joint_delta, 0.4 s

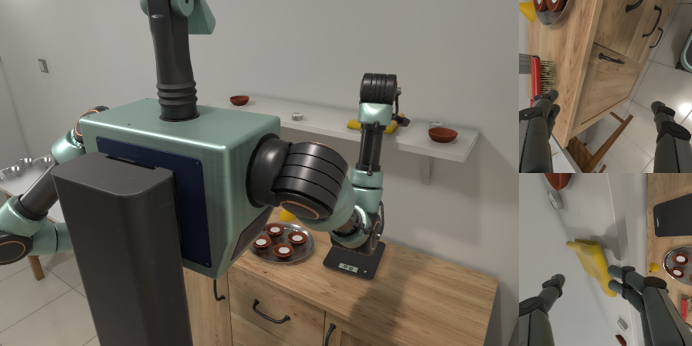R joints 41 4 124 14 -111 -160, 601 -212 504, 79 16 -59, -61 24 -76, 61, tips 0 -67 146, 12 11 145, -12 11 145. L joints -48 32 126 5 -41 38, 311 321 62, 59 0 -81, -80 -18 -58, 126, tips 0 75 146, 12 -74 146, -12 -74 146. Torso joints 819. Base. Camera -427 -441 834, 78 46 -43, 50 -87 -2

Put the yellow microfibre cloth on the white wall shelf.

R490615521663532597499t500501500i500500500m500500500 Lt500499500i500499500m500501500 B500500500
